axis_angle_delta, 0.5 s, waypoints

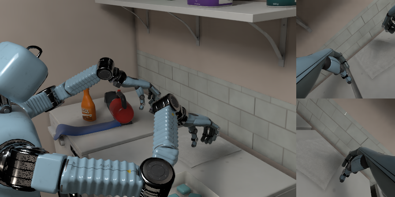R 694 -56 107, 0 0 -100, 99 14 0, 35, tips 16 63 127, 25 115 127, 6 116 127, -11 116 122, -27 119 106. L 638 239 168, 0 -1 -100, -100 8 0, 36, tips 16 -63 127, 24 -115 128, 7 -115 127, -11 -116 122, -28 -119 106. Camera 22 -982 695, 43 84 -34, 88 -47 -6

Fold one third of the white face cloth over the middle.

right position: -0.1 3.2 -5.3; rotation: 0.60 0.38 0.71 0.1; gripper: 3.6; thumb: 0.0 0.0 0.0; index: 0.0 0.0 0.0; middle: 0.0 0.0 0.0; little: 0.0 0.0 0.0
left position: 5.4 -8.2 -9.2; rotation: -0.01 -0.03 -1.00 3.4; gripper: 3.6; thumb: 0.0 0.0 0.0; index: 0.0 0.0 0.0; middle: 0.0 0.0 0.0; ring: 0.0 0.0 0.0; little: 0.0 0.0 0.0
